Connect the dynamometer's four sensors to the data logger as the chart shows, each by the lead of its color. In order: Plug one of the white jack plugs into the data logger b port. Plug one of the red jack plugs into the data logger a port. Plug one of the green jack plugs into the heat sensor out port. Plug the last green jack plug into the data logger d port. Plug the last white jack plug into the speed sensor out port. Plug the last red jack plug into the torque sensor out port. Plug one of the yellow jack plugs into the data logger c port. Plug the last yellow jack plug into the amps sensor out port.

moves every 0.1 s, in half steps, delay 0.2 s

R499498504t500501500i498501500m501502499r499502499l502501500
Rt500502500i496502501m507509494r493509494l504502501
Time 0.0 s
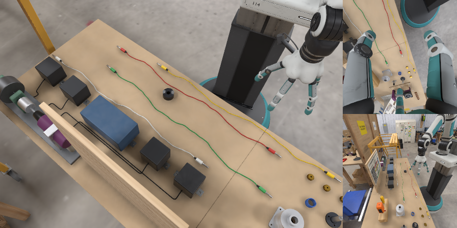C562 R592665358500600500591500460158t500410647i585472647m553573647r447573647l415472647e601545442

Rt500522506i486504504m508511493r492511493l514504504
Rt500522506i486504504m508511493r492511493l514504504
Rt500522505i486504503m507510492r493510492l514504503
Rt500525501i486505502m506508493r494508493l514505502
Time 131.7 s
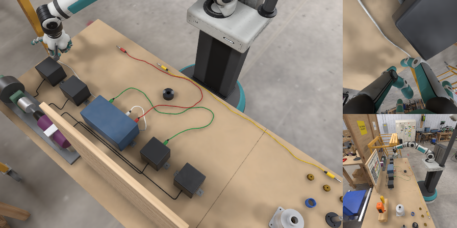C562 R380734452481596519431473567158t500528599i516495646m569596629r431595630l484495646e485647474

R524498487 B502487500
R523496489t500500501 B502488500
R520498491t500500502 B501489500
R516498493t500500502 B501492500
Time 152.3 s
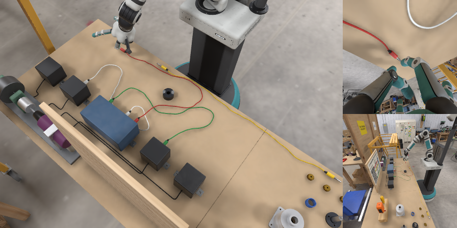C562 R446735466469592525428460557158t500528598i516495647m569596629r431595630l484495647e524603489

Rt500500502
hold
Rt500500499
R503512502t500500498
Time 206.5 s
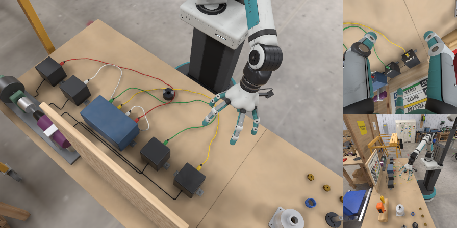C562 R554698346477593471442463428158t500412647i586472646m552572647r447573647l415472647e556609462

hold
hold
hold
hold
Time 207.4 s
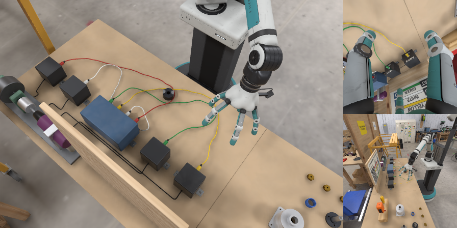C562 R554698346477593471442463428158t500410647i586472647m553573647r447573647l414472647e556609462

done
